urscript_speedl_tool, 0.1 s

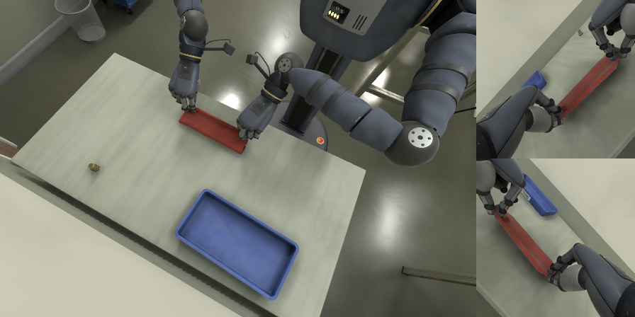R -118 615 409, -8 99 -15, -22 -16 -96, 0, tips 16 39 125, 24 51 126, 6 51 126, -10 43 56, -22 42 51. L 49 613 317, -8 99 -15, 67 16 72, 0, tips 15 -39 126, 24 -50 126, 6 -51 126, -10 -43 56, -22 -42 51. Camera 1536, 4 93 36, 100 -5 0

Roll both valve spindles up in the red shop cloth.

speedl(in_tool([0.015, -0.044, 0.006, 0.00, 0.00, 0.00]), a=5) # right
rq_move(254) # right
set_thumb([0.000, 0.000, 0.000]) # right
set_index([0.000, 0.000, 0.000]) # right
set_middle([0.000, 0.000, 0.000]) # right
set_ring([0.000, 0.000, 0.000]) # right
set_little([0.000, 0.000, 0.000]) # right
speedl(in_tool([0.012, 0.046, 0.010, 0.00, 0.00, 0.00]), a=5) # left
rq_move(255) # left
set_thumb([0.000, 0.000, 0.000]) # left
set_index([0.000, 0.000, 0.000]) # left
set_middle([0.000, 0.000, 0.000]) # left
set_ring([0.000, 0.000, 0.000]) # left
set_little([0.000, 0.000, 0.000]) # left
